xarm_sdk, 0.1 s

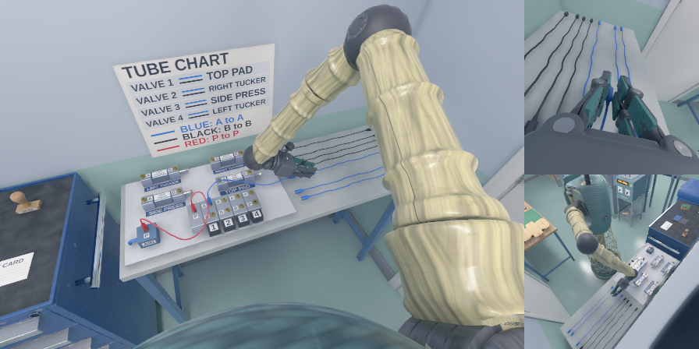R 704 -399 75, -8 -88 -46, -99 10 -3, 14. Base. Head -18 47. Camera 126 -26 763, 65 -21 -73, -31 -95 0
arm.set_servo_cartesian([703.6, -399.4, 75.0, -176.5, -62.3, -99.0])
arm.set_gripper_position(104)
base.move(0.0, 0.0, 0.0)
head.move(-18.0, 47.0)

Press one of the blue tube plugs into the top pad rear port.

arm.set_servo_cartesian([713.4, -364.0, 122.3, -170.9, -53.6, -108.6])
arm.set_gripper_position(0)
